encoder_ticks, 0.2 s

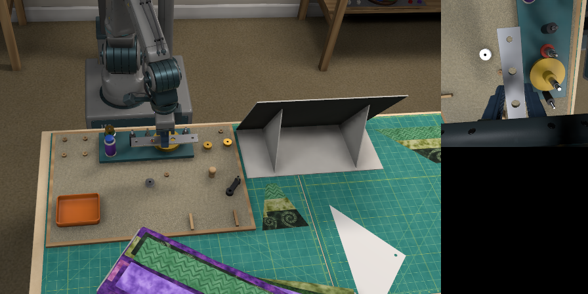R joints 5 5 19 113 0 62 106, 446 94 131, -1 2 -100, -100 3 1, 30. Torso joints 460. Base. Camera 1443 -17 1223, -65 18 -74, 16 98 9
2108,2110,2268,3332,2044,2756,3253,30,460,0,0,2048

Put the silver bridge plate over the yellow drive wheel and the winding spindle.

2109,2010,2267,3413,2076,2772,3227,27,460,0,0,2048
